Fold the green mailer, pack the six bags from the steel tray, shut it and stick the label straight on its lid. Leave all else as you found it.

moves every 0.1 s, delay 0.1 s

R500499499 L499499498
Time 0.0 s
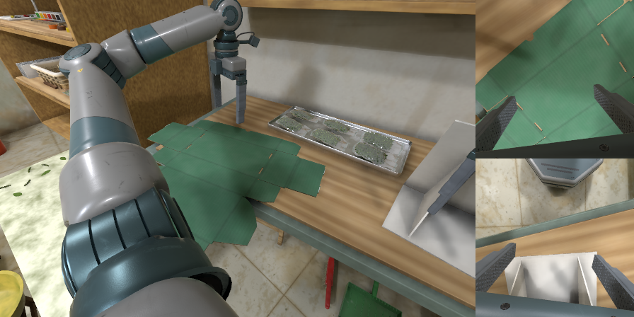C538 R599576296500600500445500584128e635545228 L494577409500600500555500416128e421534372 E557538

E491499
E468495
E434491
L500498499 E401486
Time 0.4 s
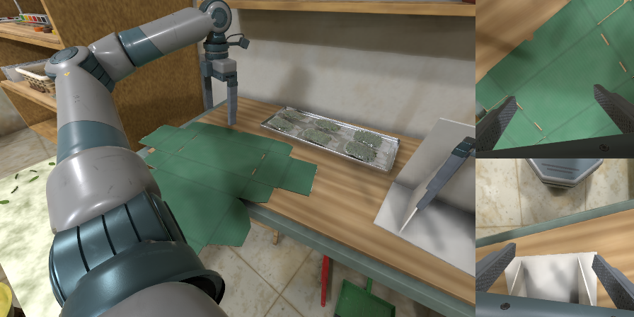C538 R595576302500600500440500580128e635545237 L482578407500600500560500420128e412535366 E553538

E374482
E361480
R500499498 E362480
L500499498 E378483
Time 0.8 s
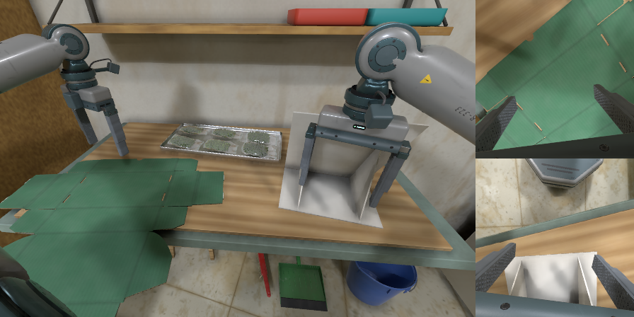C533 R538578340500600500405500532128e608547309 L386579365500600500595500467128e351536291 E519533

E406487
E442492
hold
hold
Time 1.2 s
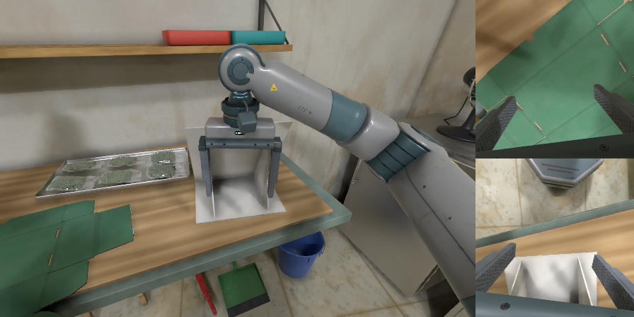C530 R502579345500600500400500502128e578548337 L350580322500600500600500498128e339537241 E501530

hold
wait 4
R503499499 L503499500
R505499499 L505499501 B500502502
R508499500500501500500 L507498503500501500500 B499504504
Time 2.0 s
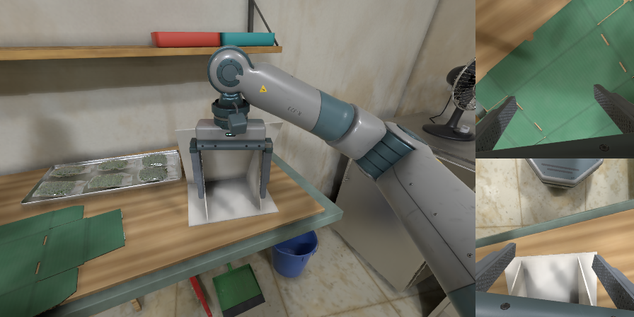C530 R499579345500600500400500499128e576548339 L348580318500600500600500501128e339537237 E500530

R510500500 L509499505 B499505505
R514499500500502500500 L512499507500502500500 B499506506
R518499501 L517498510 B499507507
R521499501500502500500 L519498512501502500500 B498508508
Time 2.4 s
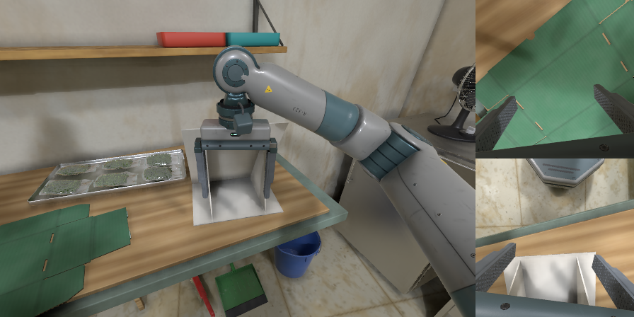C530 R503579345500600500400500501128e579548338 L351580321500600499600500499128e340531239 E500530

R523499500500502500500 L522499513501502500500 B498509509
R526499500500503500500e524499495 L524499514501503500500 B498511511
R528499501500503500500e527499494 L526499516500503500500 B498512512
R531499502500503500500e528499493 L529499518500503500500 B497513513
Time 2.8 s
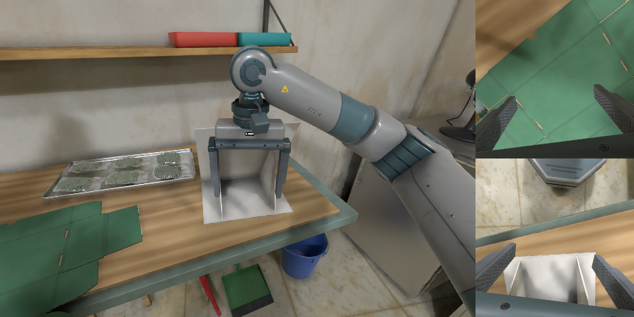C530 R510579346500600500400500504128e586548337 L358580325500600500600500496128e342523243 E500530

R534499501500503500500e529500492 L531499519500503500500 B497513514
R536499500500504500500e532501490 L534498520501504499500 B497514514
R537499499500504500500e533501489 L536498520501504499500 B497515515
R538499500500504500500e533501488 L537498521501504499500 B497516516
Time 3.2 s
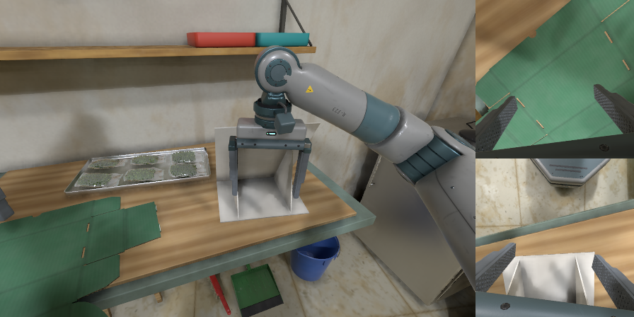C530 R520579347500600500400500507128e595548334 L367580331499600499600501493128e346516249 E500530

R539499499500504500500e533501487 L538499521501504500500 B497516517
R541500499500504500500e535501485 L540499521501504500500 B497516516
R543500498500504500500e536501483 L542499521501504500500 B497516517
R543499497500504500500e535501482 L542498521500504499500 B496517517
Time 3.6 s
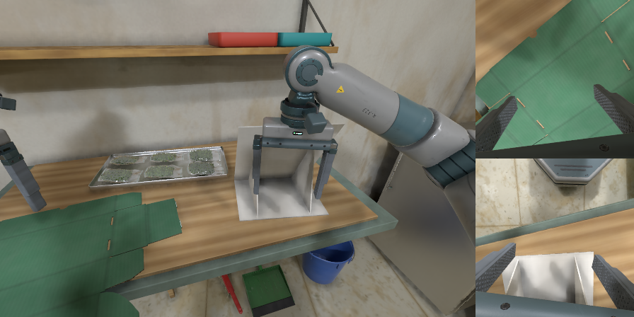C530 R533579347500600500401500512128e607549330 L379581339499600500599500488128e352508258 E500530

R543499497500505500500e534501481 L542499521500505499500 B496517517
R542499496500505499500e534502480 L541499520500505499500 B496517517
R542499496500505499500e533500479 L542499520501505500500 B497517518
R542500496500504500500e532502478 L543499519501504500500 B497517517
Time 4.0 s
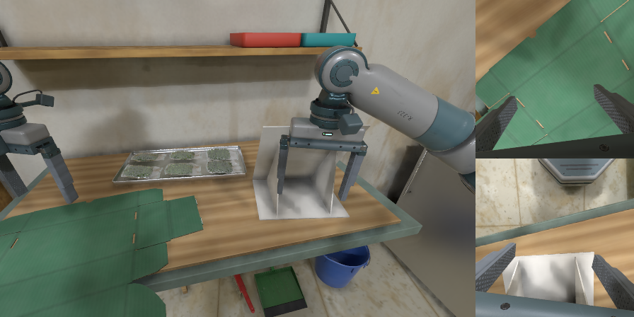C530 R548579346500600500402500517128e620549322 L394581347500600499598500483128e360501270 E500530

R541499496500504500500e531500477 L542499518501504499500 B497516516
R540499495500504500500e529501477 L541499516500504499500 B497516516
R538499494500504500500e527500477 L540498515500504499500 B497515516
R536499494500504500500e526501477 L538498515501504500500 B497514515
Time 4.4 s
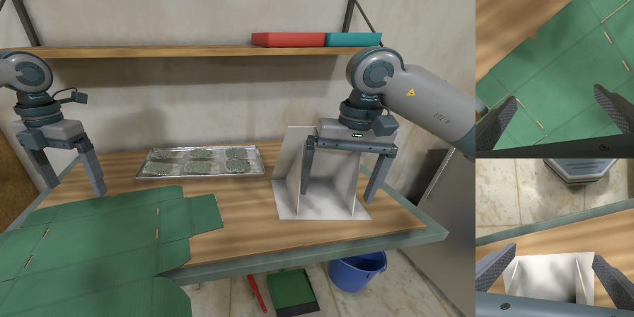C530 R561579345500600500402500522128e631549314 L408580353500600499598500478128e369497279 E500530

R535499494500504500500e523500478 L536499514501504500500 B497514514
R533499494500503500500e521500479 L535499512 B497513513
R530499494500503500500e519500480 L532500511500503500500 B498512512
R527499494500503500500e517501482 L529499510500503500500 B498511511
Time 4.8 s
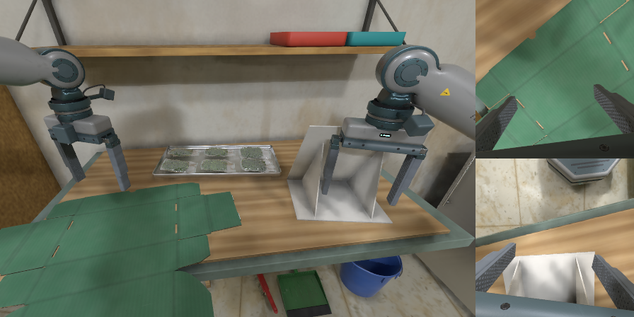C530 R572578344500600500403500526128e639548308 L418580358500600500597500474128e376494286 E500530

R526499495500503500500e515500483 L527499509500503499500 B498510510
R523499495 L524499507 B498509509
R520499495500502499500 L521499506501502499500 B499508508
R516499496 L518499505500502500500 B499507506
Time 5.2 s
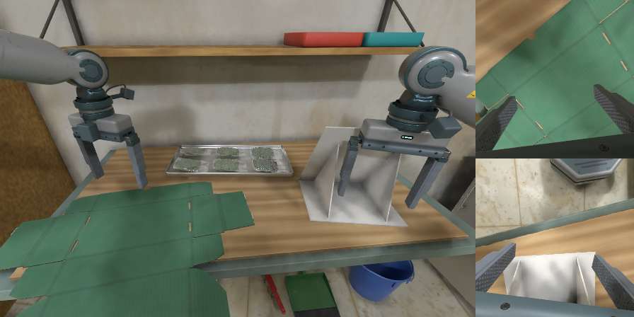C530 R580579342499600500404499529128e645549301 L427580361500600500596500471128e382493292 E500530

R513499497500502500500 L514500504 B499505505
R510500497 L511499503500501500500 B499503504
R507499497500501500500 L508498501 B499502503
hold
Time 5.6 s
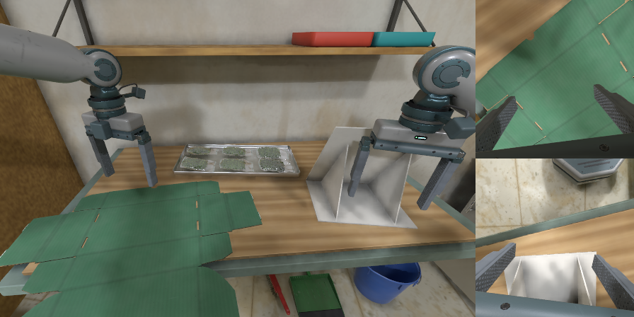C530 R585579341500600500405500531128e648549297 L433580363500600500595500469128e386492295 E500530

hold
R500499499
hold
hold
hold
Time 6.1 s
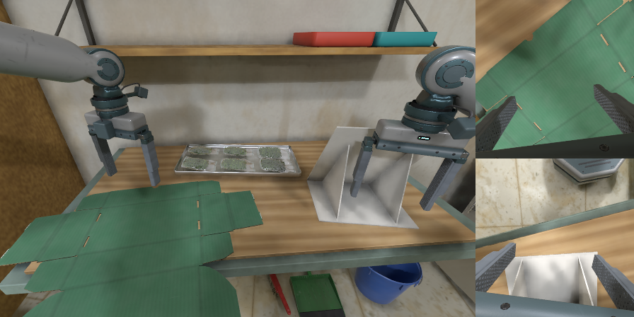C530 R586579341500600500405500531128e648549297 L434580363500600500595500469128e386492295 E500530

hold
Re501497499
L500500499
R500500499e501494499 Le501495505
Re502494499 Le500494506
Re502492498 Le500491507
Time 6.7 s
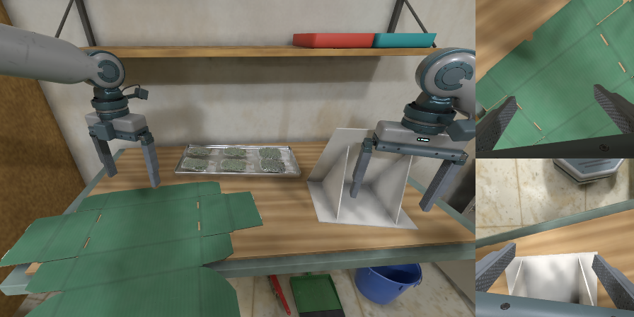C530 R586580341500600500405500531128e648549297 L434581363500600500595500469128e386493295 E500530

R499500499e502491498 Le500490508
Re502490498 L499500499e500489508
Re502489498 Le500487509
Re503488497 Le500486509
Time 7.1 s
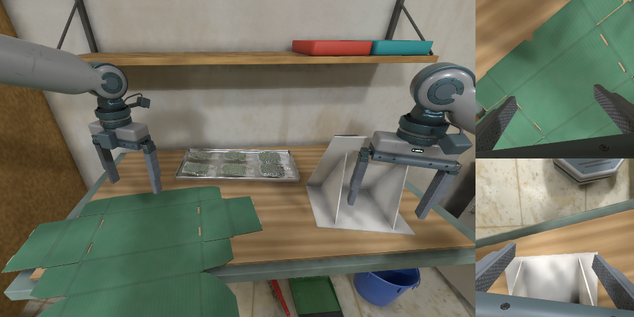C530 R586586341500600500405500531128e649552296 L434587363500600500595500469128e386495297 E500530

Re503487497 Le500485510
Re503486496 Le501485511
Re503486496 Le501485511
Re502486497 Le501485511
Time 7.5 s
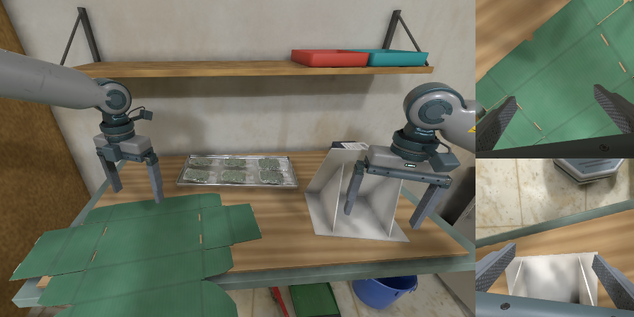C530 R586595341500600500405500531128e651555294 L434597363500600500595500469128e386497300 E500530

Re502486497 Le502485511
Re502486497 Le502485511
Re502486497 Le502486511
Re502486497 Le502486511
